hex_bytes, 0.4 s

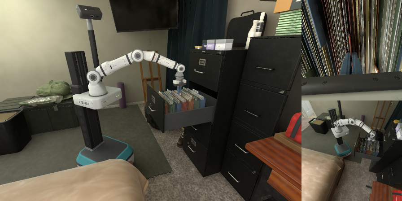R 247 433 1219, 0 100 0, 96 0 29, 3. Camera 655, -1 38 92, 100 3 0

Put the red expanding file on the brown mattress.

80A7FF5E27F1801800FFF
